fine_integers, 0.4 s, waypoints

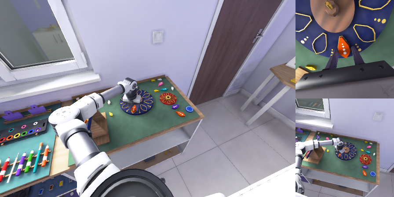R 792 -96 797, -1 -1 -100, -46 -89 1, 42. Base. Camera 248 -25 1441, 67 -22 -71, -31 -95 0
79193,-9642,79679,30439,-7352,-44,4150,0,0,0

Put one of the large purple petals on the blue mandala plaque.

77946,-16275,83019,31310,-726,34,5250,2,0,0
